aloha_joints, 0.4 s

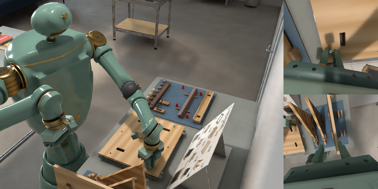R joints 97 59 -71 112 129 -120 78, 472 -279 315, 26 5 -97, 27 -96 2, 45. L joints 63 -2 -49 49 78 -116 -113, 570 52 49, 0 0 -100, 14 99 0, 16. Torso joints 381. Base. Camera 1084 -680 1037, -51 65 -56, 78 63 2
[1.099, -0.032, -0.856, 0.859, 1.359, -2.029, -1.968, 0.14, 1.686, 1.025, -1.236, 1.951, 2.255, -2.101, 1.357, 0.41, 0.381, 0.000, 0.000, 0.000]

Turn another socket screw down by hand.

[1.083, -0.042, -0.821, 0.874, 1.327, -2.056, -1.452, 0.14, 1.686, 1.024, -1.236, 1.951, 2.256, -2.101, 1.357, 0.41, 0.381, 0.000, 0.000, 0.000]
